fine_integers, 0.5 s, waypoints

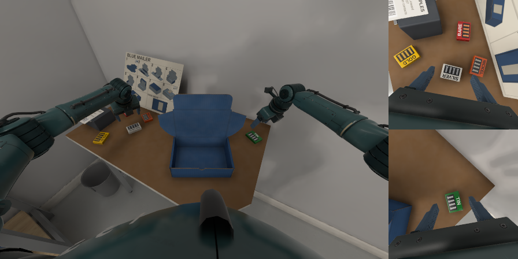R 645 -248 102, 27 17 -95, 55 -83 0, 72. L 633 393 103, 31 29 -91, 65 -76 -2, 86. Base. Camera 109 9 574, 70 7 -71, 10 -99 0
64462,-24801,10199,-28873,-8674,-4736,7200,63280,39250,10291,-27368,-10064,-5988,8568,0,0,0

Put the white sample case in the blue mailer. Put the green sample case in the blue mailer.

63756,-24796,6266,-28921,-8567,-4719,7200,63309,39076,6428,-27370,-10043,-6005,9168,0,-11,-4
